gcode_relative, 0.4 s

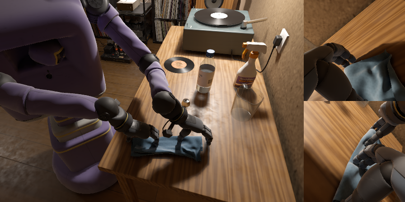R 532 218 17, -2 -4 -100, 52 85 -4, 83, tips 17 -11 104, 26 93 106, 7 93 106. L 626 376 16, 4 4 -100, -52 -85 -5, 83, tips 18 8 104, 26 -92 106, 7 -92 106. Camera 883 89 566, -65 33 -69, 48 87 -4

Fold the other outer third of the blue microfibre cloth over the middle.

T1 G91 G1 X8.0 Y-8.5 Z0.4 A0.3 B-0.2 C-0.6 S82.6
T2 G91 G1 X0.0 Y0.0 Z0.0 A0.0 B0.0 C0.0 S81.7
